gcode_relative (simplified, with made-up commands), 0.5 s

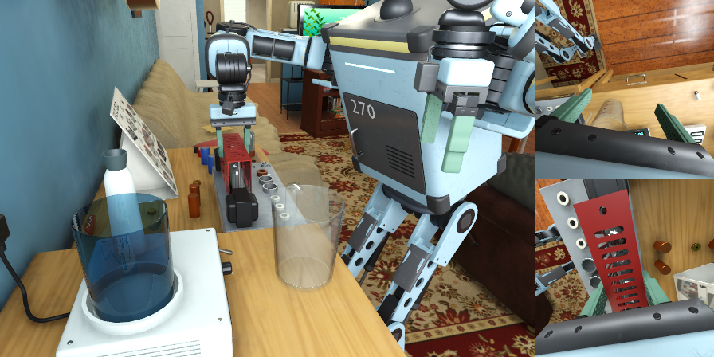R 431 -158 175, 0 0 -100, 97 -25 0, 56. L 327 364 332, 0 0 -100, 57 82 0, 110. Base. Camera 757 692 496, -41 -82 -40, -90 44 1

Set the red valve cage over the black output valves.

T1 G91 G1 X1.1 Y-0.6 Z-10.4 A0.0 B0.0 C0.0 S49.9
